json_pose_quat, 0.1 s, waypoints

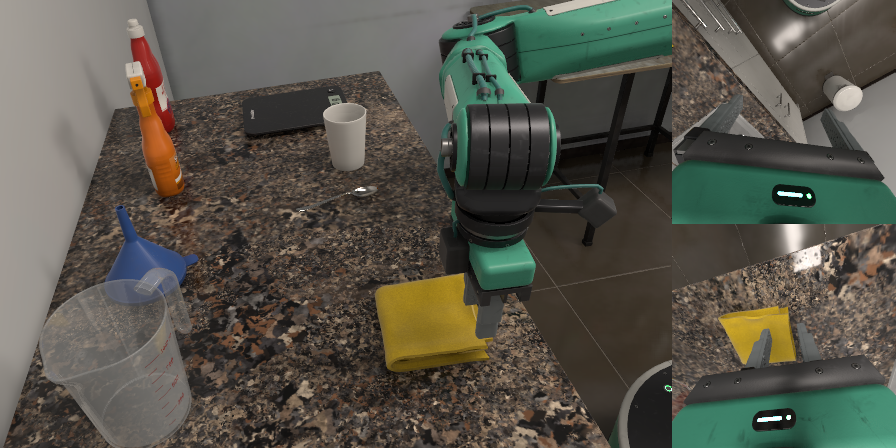R 563 -452 80, -4 -3 -100, 76 65 -5, 36. L 565 -109 271, 0 0 -100, 0 100 0, 110. Camera 977 -306 532, -62 -50 -61, -57 81 -8
{"right": {"position": [0.563, -0.452, 0.080], "rotation": [0.013, -0.417, -0.908, 0.024], "gripper": 0.036}, "left": {"position": [0.565, -0.109, 0.271], "rotation": [0.001, 0.000, -1.000, -0.001], "gripper": 0.110}}

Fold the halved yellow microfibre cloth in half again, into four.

{"right": {"position": [0.563, -0.453, 0.080], "rotation": [0.012, -0.417, -0.908, 0.024]}, "left": {"rotation": [0.000, 0.000, -1.000, -0.001]}}
